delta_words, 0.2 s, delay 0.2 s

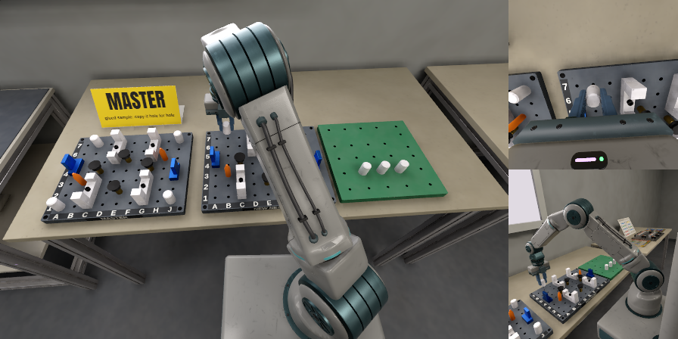R -94 569 586, -1 100 0, 100 1 7, 25. Base. Head -1 54. Camera 647, 0 81 58, 100 0 0

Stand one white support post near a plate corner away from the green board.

R right 1 down 11 tipaway 0 close 25 B500500500 E499500
